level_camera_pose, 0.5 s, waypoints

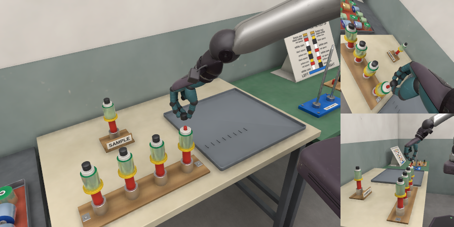R 14 393 620, 0 100 0, -82 0 57, 12, tips 14 33 124, 25 62 126, 6 57 125, -10 43 56, -22 42 51. Base. Camera 628, -4 53 84, 100 7 0
R504598405500600500418500557012t500500500i500500500m500500500r500500500l500500500 B500500500

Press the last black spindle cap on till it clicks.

R504599405500600500418500557001t504518494i496485495m501497499r500499500
